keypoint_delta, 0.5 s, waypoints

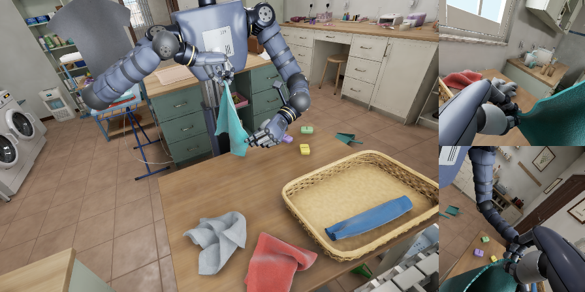R -18 247 692, 32 95 6, 88 -32 34, 0, tips 16 40 124, 25 56 125, 7 55 125, -10 43 56, -22 42 51. L 39 423 579, -84 54 7, 17 14 98, 0, tips 16 -39 125, 24 -51 126, 6 -46 123, -10 -43 56, -22 -42 51. Base. Camera 584, -9 59 80, 99 15 0

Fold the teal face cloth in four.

R510509522501500488494504485t502523490i497488495m499490494r500500500l501499500 L504457478534539507526535510t503468484i495516493m499511494r500500500l500500500 B500500500
